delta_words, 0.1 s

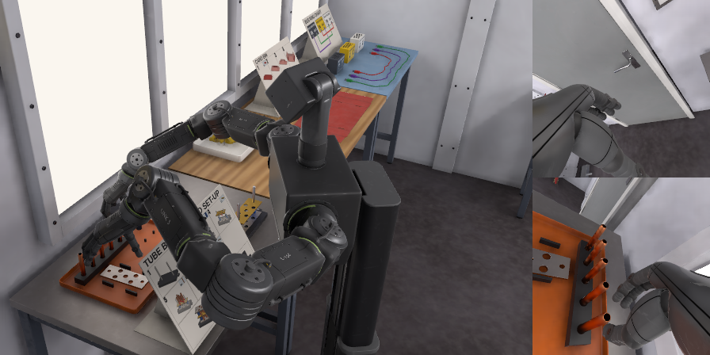R -436 1090 1476, 0 100 0, -82 0 -57, 28, tips 12 19 104, 20 60 105, 5 60 105, -8 34 55, -18 33 50. L -284 773 909, 0 100 0, 99 0 12, 81, tips 13 10 103, 18 -89 104, 3 -90 105, -11 -90 102, -24 -88 86. Base. Camera 2071, 2 53 85, 100 -4 0

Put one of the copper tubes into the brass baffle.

R left 1 down 3 tipaway 0 close 1t500501500i500499500m500500500r500500500l500500500 L right 0 tipaway 0 B500500500
